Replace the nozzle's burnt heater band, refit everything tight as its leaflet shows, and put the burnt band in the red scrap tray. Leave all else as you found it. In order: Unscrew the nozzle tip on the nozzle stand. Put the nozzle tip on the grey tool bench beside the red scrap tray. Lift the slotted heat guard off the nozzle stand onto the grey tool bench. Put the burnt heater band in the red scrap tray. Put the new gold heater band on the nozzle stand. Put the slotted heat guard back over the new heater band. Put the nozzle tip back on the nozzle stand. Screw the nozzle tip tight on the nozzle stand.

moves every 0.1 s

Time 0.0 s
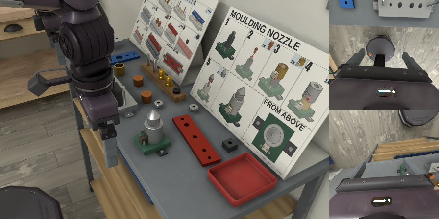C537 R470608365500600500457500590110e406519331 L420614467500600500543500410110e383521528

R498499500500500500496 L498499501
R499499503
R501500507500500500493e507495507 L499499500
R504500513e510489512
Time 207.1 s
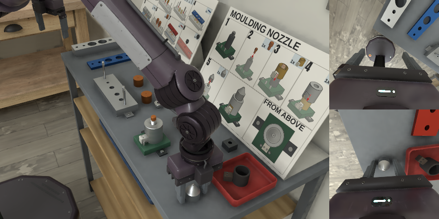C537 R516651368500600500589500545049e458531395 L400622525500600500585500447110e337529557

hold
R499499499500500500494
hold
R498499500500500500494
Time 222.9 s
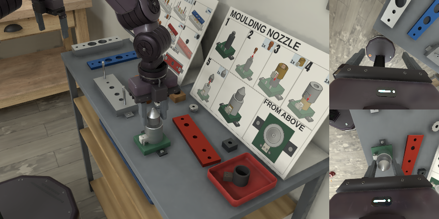C537 R493632413500600499589500545044e441505401 L400622525500600500585500447110e337529557

hold
hold
hold
R499499500500500500494
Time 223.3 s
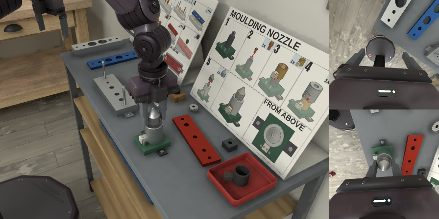C537 R493632413500600499590500545033e441505401 L400622525500600500585500447110e337529557

hold
R499499500500500499494
hold
hold
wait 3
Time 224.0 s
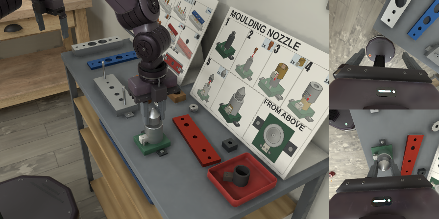C537 R493632413500600499590500545033e440505401 L400622525500600500585500447110e337529557

R499500500500502500500
R499500500500511500500
R499500500500523500500
R499500500501537500500
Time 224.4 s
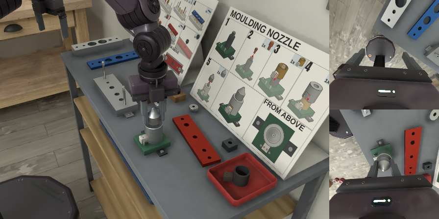C537 R493632413500600499598500520033e440506400 L400622525500600500585500447110e337529556

R499500499501548500500
R499500499500552499500
R499500499500552499500
R499500500500552499500
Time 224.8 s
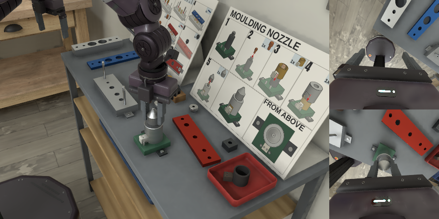C537 R493632413500600500583500444033e439510393 L400622525500600500585500447110e337529556

R499500500500553499500
R499500500500553499500
R499500500500552499500
R499500500500552499500
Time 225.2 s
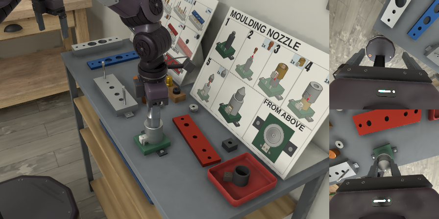C537 R493632413500600500516500401033e438515387 L400622525500600500585500447110e337529557

R499500500500553499500
R499500500500553500500
R499500499500552500500e501515489
R499499499500552499500
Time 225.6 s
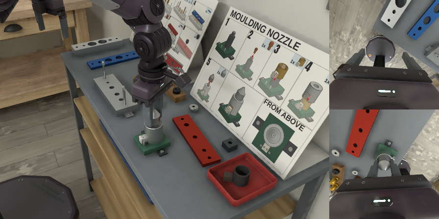C537 R493632413500600500439500420033e437521382 L400622525500600500585500447110e337529557

R499499499500553499500
R499499499500553500500
R499499500500552500500
R499499500500552500500
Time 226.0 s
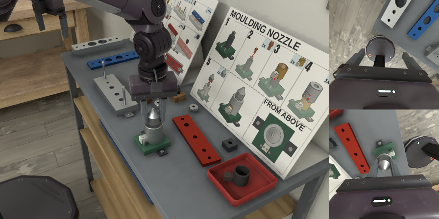C537 R493632413500600500401500489033e437526379 L400622525500600500585500447110e337529557

R499499499500553499500
R499499499500553499500
R499499499500553500500
R499499499500553499500e500514494
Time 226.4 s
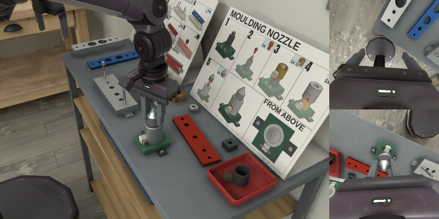C537 R493632413500600500424500565033e437530376 L400622525500600500585500447110e337529557

R499499499500551499500
R499499499500541499500
R499499499500529499500
R499499499500516499500
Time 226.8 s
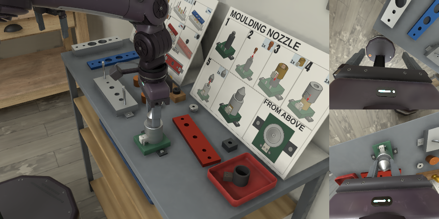C537 R493632413500600500470500595033e436534374 L400622525500600500585500447110e337529556

hold
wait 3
R499499499500500499515
R499499499500500499511
hold
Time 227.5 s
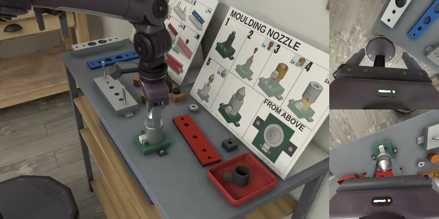C537 R493632413501600500472500596045e436534374 L400622525500600500585500447110e337530556

hold
hold
R498499501
R498499501500494500500
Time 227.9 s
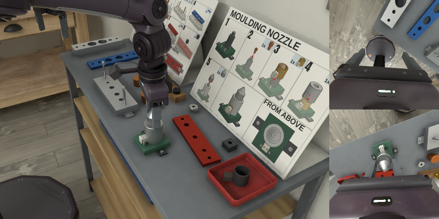C537 R493632413501600500471501596044e436534374 L400622525500600500585500447110e337530556

R499499500500483500500
R499499500500470500500
R498499500500457500500
R498499500500449500500
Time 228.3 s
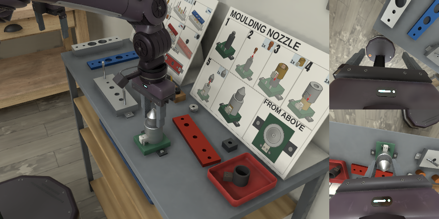C537 R493632413501600500426500567044e436532375 L400622525500600500585500447110e337530556

R498499499500448500500e503493505
R499499499500448500500
R499499499500448500500
R499499500500447500500
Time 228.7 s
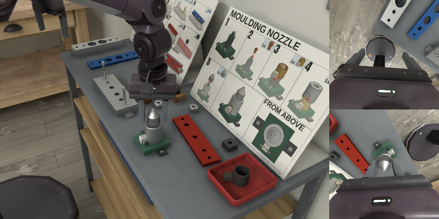C537 R493632413500600500400500492044e436527378 L400622525500600500585500447110e337529557

R499499500500447500500
R499499500500448500500
R499499500500448499500
R498499499500448499500e502492507
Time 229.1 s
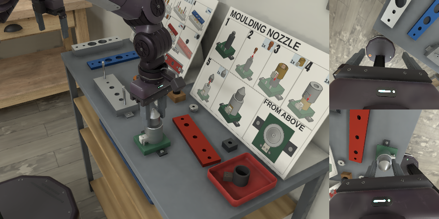C537 R493632413500600500437500422044e437522381 L400622525500600500585500447110e337529557

R498498499500448500500
R498499500500447500500
R499499500500447500500
R499499499500448500500
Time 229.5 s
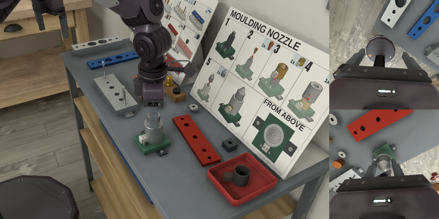C537 R493632413500600500514500401044e438517385 L400622525500600500585500447110e337529557

R499499499500448500500
R498499500500448500500
R498499500500448500500
R499499500500447500500
